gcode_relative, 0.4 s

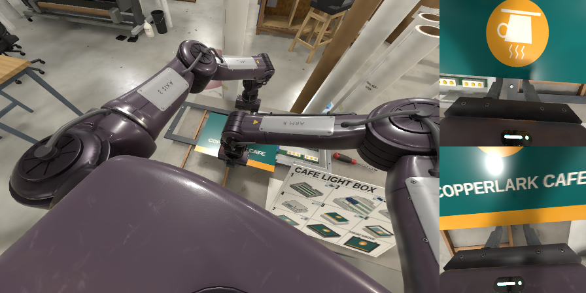R 358 123 970, 9 2 -100, 25 -97 0, 45. L 614 191 969, -9 -3 -100, -25 97 0, 42. Base. Head 31 60. Camera 115 37 1567, 42 26 -87, 52 -85 0

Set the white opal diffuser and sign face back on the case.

T2 G91 G1 X0.4 Y-0.1 Z-0.1 A0.0 B0.0 C0.0 S42.4
M100 (base) 16.8 -5.4 0.0
